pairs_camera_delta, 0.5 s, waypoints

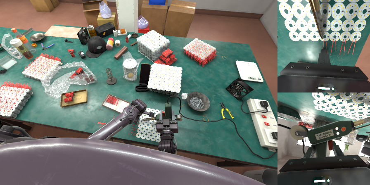R 168 117 735, 16 -70 70, -95 8 30, 54. L -30 174 833, -15 48 86, -30 81 -50, 0. Base. Head 12 58. Camera 1567, 0 -53 -85

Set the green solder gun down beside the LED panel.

R: position x=+2 y=-5 z=-8 rotation rx=+0.0 ry=+1.0 rz=-0.4 grip=-10 | L: position x=-2 y=-4 z=+0 rotation rx=+0.0 ry=+0.3 rz=+0.4 | base forward=+0 left=+0 turn_left=+0.0 | head pan=-0.1 tilt=+0.0
